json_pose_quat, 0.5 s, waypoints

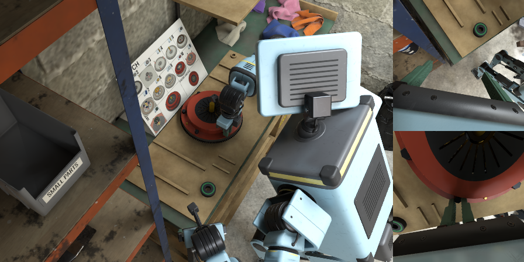R 427 -19 73, 0 0 -100, -3 -100 0, 14. L 289 398 154, 33 -35 -88, -72 -70 0, 110. Base. Camera 89 724 1237, 31 -48 -82, -84 -55 0
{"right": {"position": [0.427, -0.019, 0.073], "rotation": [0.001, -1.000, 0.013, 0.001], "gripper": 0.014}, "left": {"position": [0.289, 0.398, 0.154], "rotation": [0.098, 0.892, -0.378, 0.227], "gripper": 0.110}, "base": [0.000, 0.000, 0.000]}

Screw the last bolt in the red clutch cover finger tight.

{"right": {"position": [0.428, -0.015, 0.072], "rotation": [0.001, -0.935, 0.353, 0.000], "gripper": 0.000}}
